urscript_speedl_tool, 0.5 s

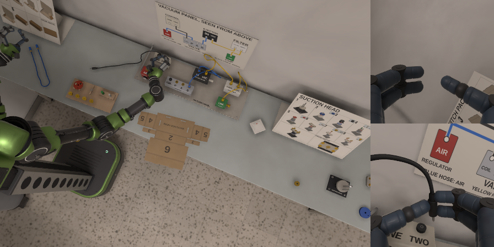R -122 1309 703, 38 -11 92, 82 -42 -39, 6, tips 0 -12 127, 12 11 130, -12 12 130. L -834 1114 742, 47 -51 72, 44 84 31, 23, tips 0 20 130, 12 -20 131, -12 -19 131. Base. Camera 1438, 0 97 23, 100 0 0

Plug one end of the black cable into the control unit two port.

speedl(in_tool([-0.033, -0.004, 0.029, -0.09, -0.24, 0.50]), a=5) # right
rq_move(255) # right
set_thumb([0.000, 0.000, 0.000]) # right
set_index([0.000, 0.000, 0.000]) # right
set_middle([0.000, 0.000, 0.000]) # right
speedl(in_tool([0.000, 0.000, 0.000, 0.00, 0.00, 0.00]), a=5) # left
rq_move(209) # left
set_thumb([0.000, 0.000, 0.000]) # left
set_index([0.000, 0.000, 0.000]) # left
set_middle([0.000, 0.000, 0.000]) # left
set_base([0.000, 0.000, 0.000])
